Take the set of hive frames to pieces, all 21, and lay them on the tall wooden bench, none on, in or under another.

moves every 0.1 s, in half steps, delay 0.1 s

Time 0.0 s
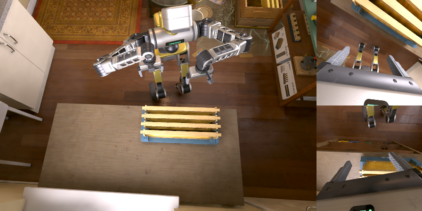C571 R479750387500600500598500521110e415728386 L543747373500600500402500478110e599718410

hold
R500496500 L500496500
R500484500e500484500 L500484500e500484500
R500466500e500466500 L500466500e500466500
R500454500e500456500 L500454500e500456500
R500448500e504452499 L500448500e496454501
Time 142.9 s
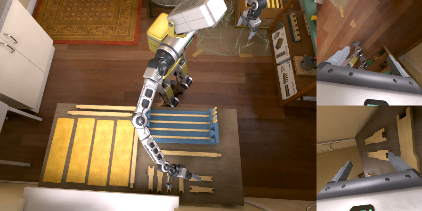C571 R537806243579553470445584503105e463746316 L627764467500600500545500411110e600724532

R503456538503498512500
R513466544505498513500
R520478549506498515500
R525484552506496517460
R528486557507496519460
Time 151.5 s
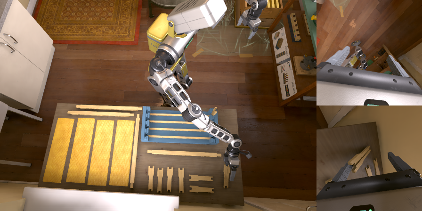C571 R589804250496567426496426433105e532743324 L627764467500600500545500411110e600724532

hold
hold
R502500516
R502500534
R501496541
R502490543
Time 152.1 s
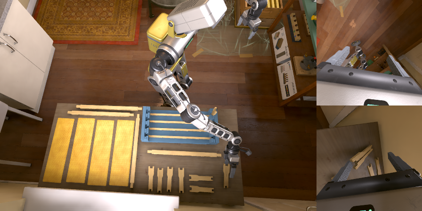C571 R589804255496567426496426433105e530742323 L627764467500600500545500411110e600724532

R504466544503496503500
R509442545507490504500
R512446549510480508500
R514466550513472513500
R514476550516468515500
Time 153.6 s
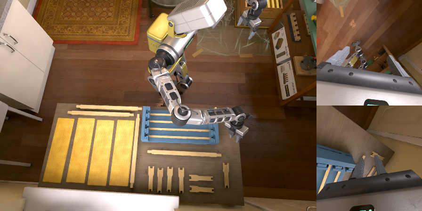C571 R595782297515590459566460437030e516721315 L627764467500600500545500411110e600724532

R481488560515470513500
R474490562515468513500
R468492563515468513500
R464492564515470513500
R462494565516470515500
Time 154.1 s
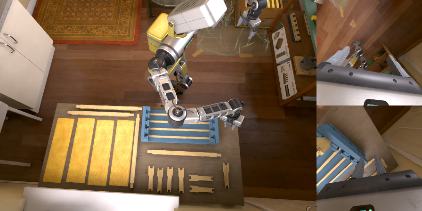C571 R588779314514596476587477456030e511719313 L627764467500600500545500411110e600724532

R462494565516468515500
R462492565516468515500
R462492565516468515500
R464492564515470513500
R470494554513474511500e498492500
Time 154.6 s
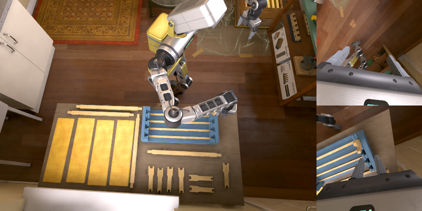C571 R578776332505600494598494482030e507718312 L627764467500600500545500411110e600724532

R475496543511480510500
R487498524505488505500
R496500507
R500500500
hold
hold
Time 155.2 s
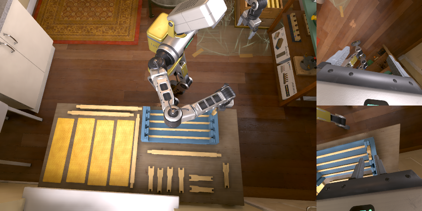C571 R573776340500600500600500495030e507717312 L627764467500600500545500411110e600724532

hold
R500528502
R500556502
R500564500
R500554500
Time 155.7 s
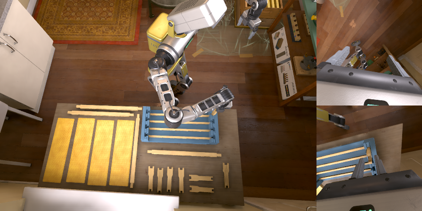C571 R574783340500600500600500495030e507720312 L627764467500600500545500411110e600724532

R500536500
R502518500500500500500
hold
hold
R500500500500500500470
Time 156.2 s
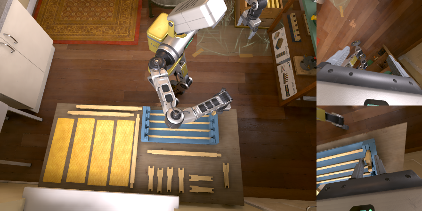C571 R574790340500600500600500495030e508724312 L627764467500600500545500411110e600724532

hold
hold
hold
R500496500
R500478500
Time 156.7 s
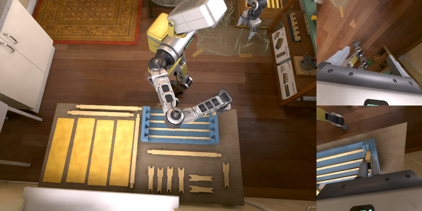C571 R574790340500600500600500495010e508724312 L627764467500600500545500411110e600724532

R500454500
R500432500
R500418500e495462503
R502418500e497460505
R502428500
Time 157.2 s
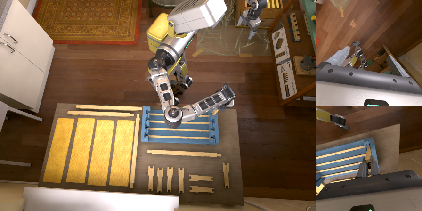C571 R574774340500600500600500495010e507718312 L627764467500600500545500411110e600724532

R502458501
hold
hold
R500500498
R502500500
R516500496495510495500
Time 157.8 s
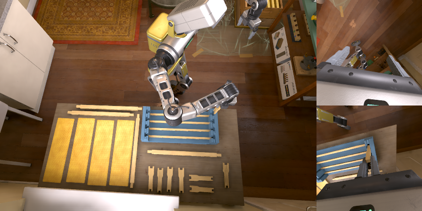C571 R574766340500600500600500495010e507714313 L627764467500600500545500411110e600724532

R532500495489520490500
R542498494485526487500
R546496493484528485500
R548496493484528483500
R550498492482528484500
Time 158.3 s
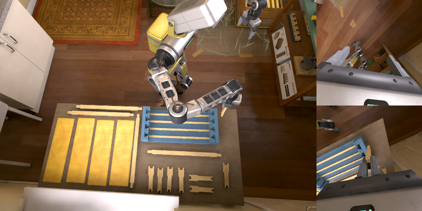C571 R584766338509599487596488475010e513712315 L627764467500600500545500411110e600724532

R548498495482530486500
R544500496484530485500
R538504495484528483500
R532510495482528484500
R526516496482530486500
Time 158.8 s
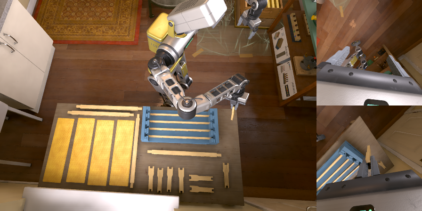C571 R596766337517593468582469453010e522710320 L627764467500600500545500411110e600724532

R520520497484530485500
R514528497484528483500e529502518
R508534498482528484500
R500536498482530486500
R494542499484530485500
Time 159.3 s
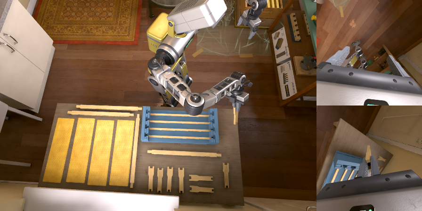C571 R600774336518583448561449439010e531711325 L627764467500600500545500411110e600723532

R492544500484530485500
R494542499484528485500
R494542499482528484500
R492544502482530484500
R490544502484530485500
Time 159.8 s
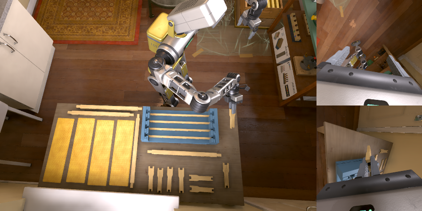C571 R598786336512571431534432435010e539718330 L627764467500600500545500411110e600723532

R490542502484530485500
R492542502484528485500
R493544504484528485500
R492544502484526485500
R492542502485522489500
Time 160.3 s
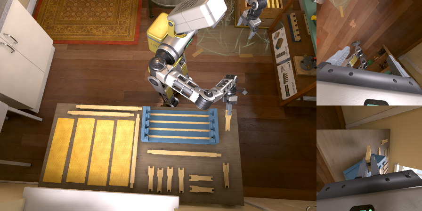C571 R596798336500559419506419441010e547730338 L627764467500600500545500411110e600723532

R494542501492514494500
R496540499497506497500
R498528499
R500514500500500500540
R500504502500500500540
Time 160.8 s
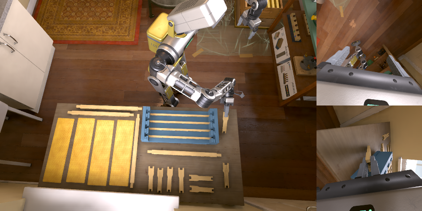C571 R594807336495554416497416446012e550739343 L627764467500600500545500411110e600723532

R500502500500500500540
R500500500500500500540
R500500500500500500538
hold
hold
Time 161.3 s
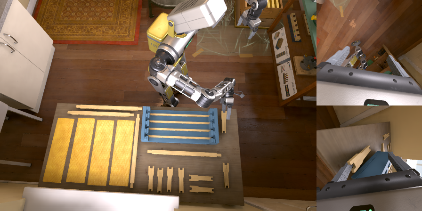C571 R595808336495554416496416446105e550740343 L627764467500600500545500411110e600723532

hold
R499506515
R501512529
R502510536
R503498540
R503466540502498501500
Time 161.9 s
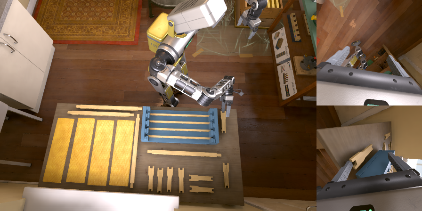C571 R595809341495554416497416446105e552742346 L627764467500600500545500411110e600723532

R504434536503496503500e514444509
R507432513508486506500e504426491
R510446491513476513500
R510454481518472514500
R508458482518470516460
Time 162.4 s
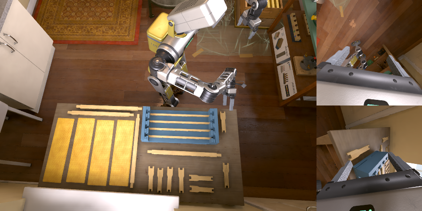C571 R597796347501559419507419441105e553729345 L627764467500600500545500411110e600723532

R508456484516470517460
R508456482516470515460
R506458482518470514465
R505458485518472514500
R505456485518472514500
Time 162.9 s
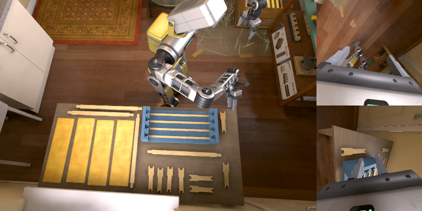C571 R599784342513573432537433435030e543716334 L627764467500600500545500411110e600723532

R506456482516470515500
R504458483518470516500
R497464486521474518500
R472474488523482517500
R446490490525494517500
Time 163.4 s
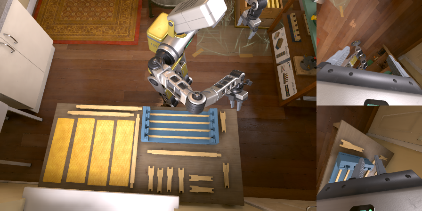C571 R599772338517585451563452439030e532709326 L627764467500600500545500411110e600723532

R424514493524510515500
R411534498520524514500
R408544503515532511500
R411546507513534509500
R414546508513536509500
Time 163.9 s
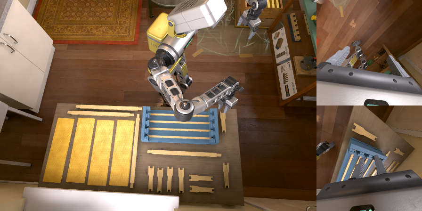C571 R579777337501595468559474424030e518712317 L627764467500600500545500411110e600723532

R416546508512536507500
R414546508512536507500e451520483
R412546511513536509500
R412548509510534508500
R411550507510534508500
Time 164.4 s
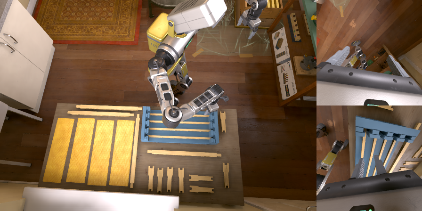C571 R555790339485597482531487406030e504719311 L627764467500600500545500411110e600723532

R413548506512534507500
R419546507512534507500
R434540507510530508500
R448532506508522506500
R472518505505512503500
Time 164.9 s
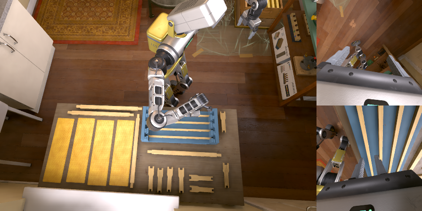C571 R532802341475597498500498400030e486727309 L627764467500600500545500411110e600723532

hold
R500500500
hold
R500504498
R500526500
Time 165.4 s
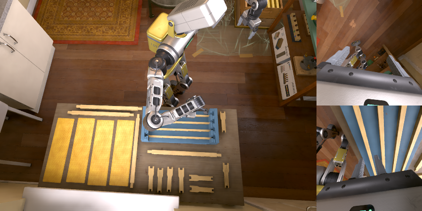C571 R529805342474597502495500400030e483728309 L627764467500600500545500411110e600723532

R499548502e520510499
R500550502
R500542500
R498530500
R500516500
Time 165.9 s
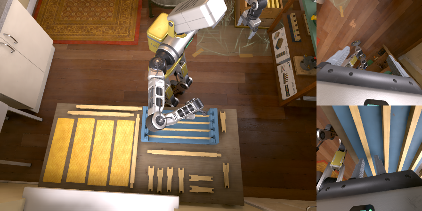C571 R528816342474596502495500400030e486731309 L627764467500600500545500411110e600724532

R500506500
hold
hold
R500500500500500500470
hold
hold
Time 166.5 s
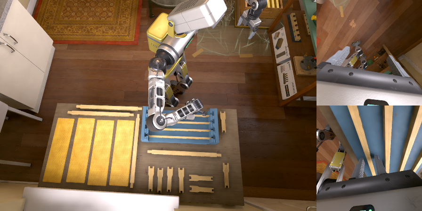C571 R528817342474597501495500400030e487732309 L627764467500600500545500411110e600724532

hold
R500496500
R500476500
R500454500
R500432500
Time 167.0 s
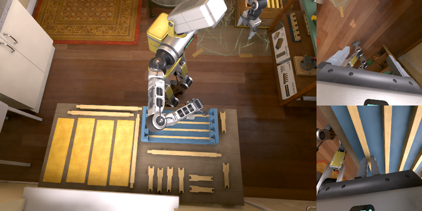C571 R528815342474597501495500400011e486731309 L627764467500600500545500411110e600724532

R500418502
R500420500
R500432500
R500458500
hold
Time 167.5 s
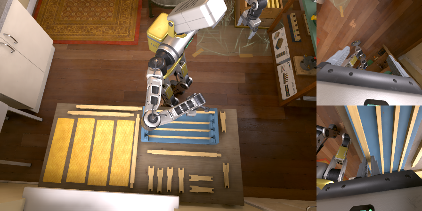C571 R528795342474597501495500400011e480725310 L627764467500600500545500411110e600724532

hold
hold
hold
R499498463
R499494426
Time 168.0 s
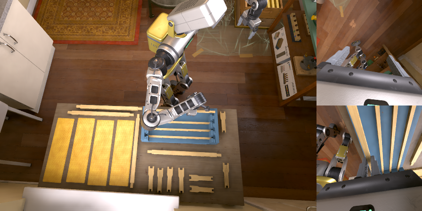C571 R528794341474597501496500400011e480724310 L627764467500600500545500411110e600724532

R498490406500502500500e463494507
R498490398
R500490395
R497494394
R493500393
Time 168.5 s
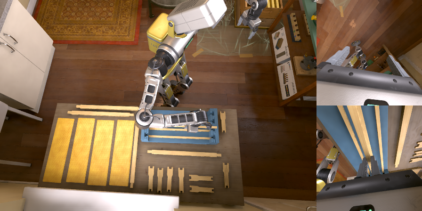C571 R528791314474597502494501400011e472724311 L627764467500600500545500411110e600724532

R492506395
R490516398
R487528402
R478542409e518506496
R474556416e521510495
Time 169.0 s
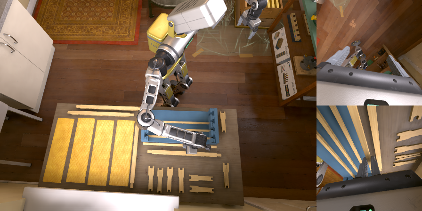C571 R525796286474596502494501400011e473725311 L627764467500600500545500411110e600724532

R469566423e524512496
R469570431e530518495
R474570441e532528496
R479566454e532534496
R490556474e525526500
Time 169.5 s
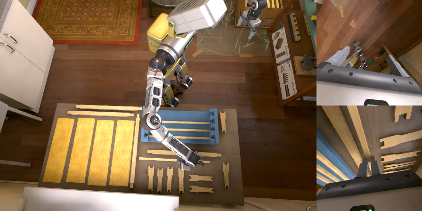C571 R517814267474596502494501400011e481730309 L627764467500600500545500411110e600724532

R498546490e522522499
R501530498e515512501
R502514500500500500515
R500504500500500500508
hold
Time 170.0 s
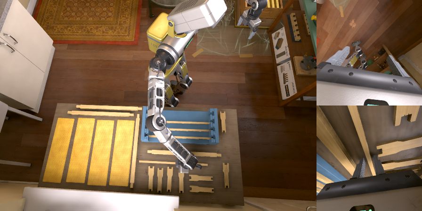C571 R516822265474596502495500400026e486735309 L627764467500600500545500411110e600723532

hold
hold
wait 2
R502472501
R502446510500500498500
R502450545500500490500
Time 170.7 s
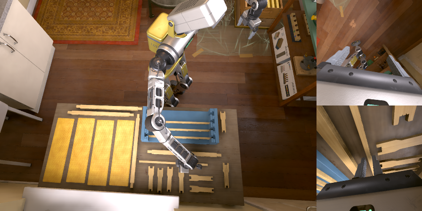C571 R516818265474597501495500400019e485734309 L627764466500600500545500411110e600723532

R502466580500500484500
R507474597500500482500
R510478602500500482511
R510478602500500482500
R509478599500500484500
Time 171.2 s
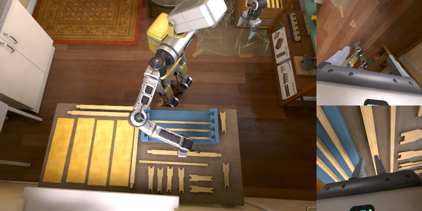C571 R518809288489599500495499400030e463729313 L627764467500600500545500411110e600723532

R506482585501500485500
R504486567501500487500
R503492538
hold
hold
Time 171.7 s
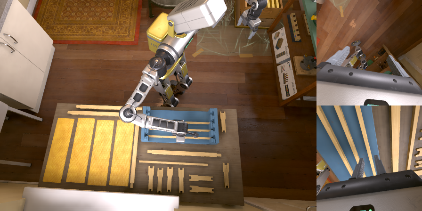C571 R519805305500600500495500400030e451730319 L627764467500600500545500411110e600723532

hold
R498526500
R498548499
R499552496
R500544498
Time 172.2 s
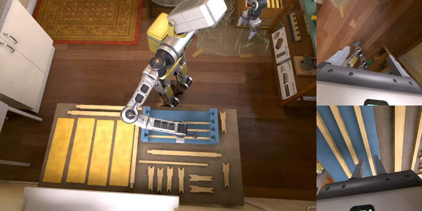C571 R519812305499600500495500400030e453730318 L627764467500600500545500411110e600723532

R500528500
R502514500
R502506500
R500502500
hold
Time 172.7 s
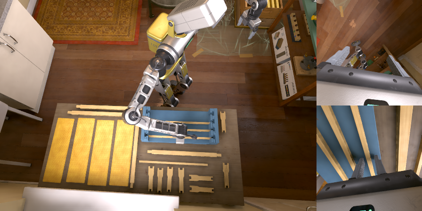C571 R519818305500600500495500400030e456730317 L627764467500600500545500411110e600723532

R500500500500500500470
hold
hold
hold
R500488500
R500466500
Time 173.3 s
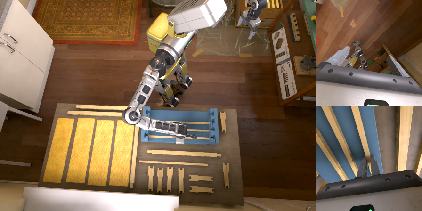C571 R519818305500600500495500400011e456730317 L627764467500600500545500411110e600723532

R500442500
R500424500
R502420500
R502424500
R500444500
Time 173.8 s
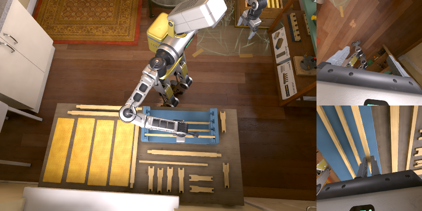C571 R519801305500600500495500400011e451729319 L627764467500600500545500411110e600723532

R498476500
R500496500
hold
hold
R516490480
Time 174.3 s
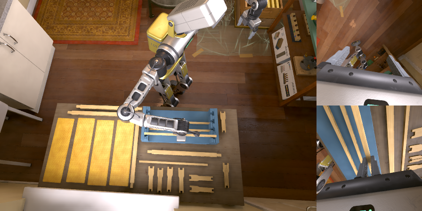C571 R519794305500600500495500400011e449729320 L627764467500600500545500411110e600723532

R535480459
R551490445
R557512439e569486469 Le500500498
R559540447e574488472
R556560460498502499500
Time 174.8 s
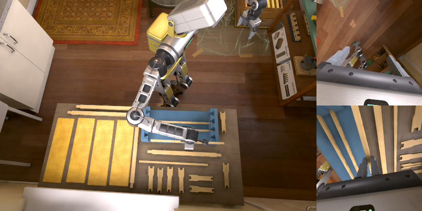C571 R531794292499600501495501400011e461727314 L627764467500600500545500411110e600723532

R548580478
R540586488
R528582497
R519570504
R509556504
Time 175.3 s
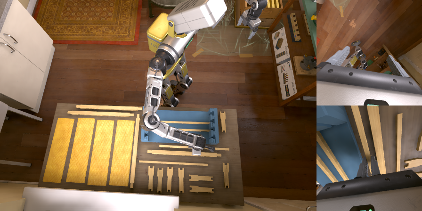C571 R542815288499600500494500400011e479730310 L627764467500600500545500411110e600724532

R502542501
R500526500
R500512502500500500515
R500504502500500500508
R500502500
